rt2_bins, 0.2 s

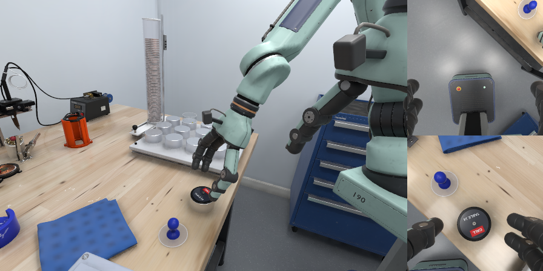R 602 -312 967, 37 -4 -93, -11 -99 0, 90, tips 0 -58 177, 15 55 178, -15 55 178. L 529 -60 1130, 0 0 -100, 0 -100 0, 152, tips 0 92 177, 15 -91 178, -15 -91 178. Camera 793 65 1273, -37 -83 -42, -92 38 7

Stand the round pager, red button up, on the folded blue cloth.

0 132 129 109 128 128 128 117 128 132 128 128 124 128 128 124 128 128 128 128 128 128 128 0 128 128 128 128 128 128 128 128 128
